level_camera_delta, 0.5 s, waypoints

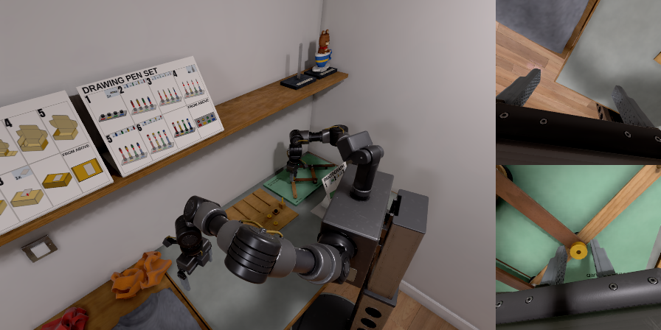R 243 1137 1389, 0 100 -1, -58 -1 -81, 37. L -197 840 545, 0 100 0, 49 0 87, 110. Base. Camera 1201, -2 59 80, 100 4 0

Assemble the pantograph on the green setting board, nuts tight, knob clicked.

R500500500500434500500 L500500500500500500500 B500500500
